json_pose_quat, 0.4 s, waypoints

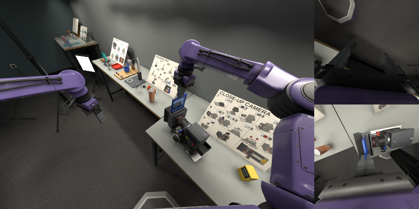R 559 -146 1179, 0 0 -100, -87 -50 0, 4. L 481 300 1110, 0 0 -100, 50 87 0, 94. Base. Camera 132 -3 1536, 70 -3 -71, -4 -100 0
{"right": {"position": [0.559, -0.146, 1.179], "rotation": [0.000, -0.866, 0.500, -0.001], "gripper": 0.004}, "left": {"position": [0.481, 0.300, 1.110], "rotation": [0.002, -0.256, -0.967, 0.000], "gripper": 0.094}, "base": [0.000, 0.000, 0.000]}

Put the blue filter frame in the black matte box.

{"right": {"position": [0.559, -0.147, 1.125], "gripper": 0.000}}
